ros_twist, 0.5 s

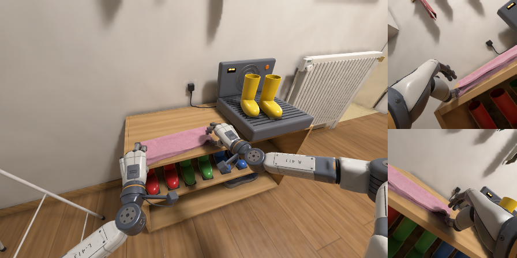R 564 -255 32, 72 12 -68, 67 12 73, 26, tips 15 27 124, 24 67 125, 6 68 125, -10 41 64, -21 39 59. L 545 22 33, 86 -9 -51, -50 6 -86, 26, tips 15 -26 124, 24 -66 126, 7 -68 125, -10 -41 63, -21 -39 59. Head -19 36. Camera 123 -28 429, 77 -26 -59, -32 -95 0

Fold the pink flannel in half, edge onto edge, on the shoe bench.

right_twist: {linear: {x: -0.007, y: -0.001, z: 0.006}, angular: {x: 0.00, y: 0.00, z: 0.00}}
right_gripper: {position: 0.024}
right_thumb: {thumb_x: 0.000, thumb_y: 0.000, thumb_z: 0.000}
right_index: {index_x: 0.000, index_y: 0.000, index_z: 0.000}
right_middle: {middle_x: 0.000, middle_y: -0.003, middle_z: 0.000}
right_ring: {ring_x: 0.000, ring_y: 0.000, ring_z: 0.003}
right_little: {little_x: 0.000, little_y: 0.000, little_z: 0.000}
left_twist: {linear: {x: -0.006, y: 0.000, z: 0.006}, angular: {x: 0.00, y: 0.00, z: 0.00}}
left_gripper: {position: 0.024}
left_thumb: {thumb_x: -0.001, thumb_y: -0.002, thumb_z: -0.001}
left_index: {index_x: 0.000, index_y: 0.000, index_z: 0.000}
left_middle: {middle_x: 0.000, middle_y: 0.002, middle_z: 0.000}
left_ring: {ring_x: 0.000, ring_y: 0.000, ring_z: 0.004}
left_little: {little_x: 0.000, little_y: 0.000, little_z: 0.000}
head: {pan: 0.00, tilt: 0.00}
